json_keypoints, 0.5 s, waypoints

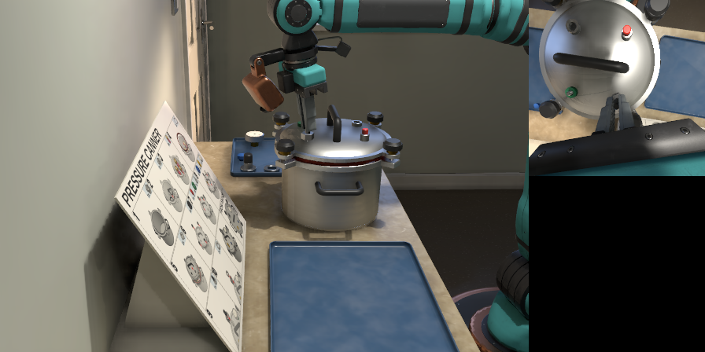R 632 37 1073, -17 -5 -98, -30 96 0, 9. Camera 820 1115 1439, -9 -91 -40, -100 9 0
{"arm": {"points": [651.6, 42.5, 1190.9, 636.0, 22.9, 1072.7, 627.6, 50.3, 1072.8]}}

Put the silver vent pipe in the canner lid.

{"arm": {"points": [652.5, 41.8, 1186.9, 640.7, 9.2, 1068.7, 624.3, 62.3, 1068.7]}}
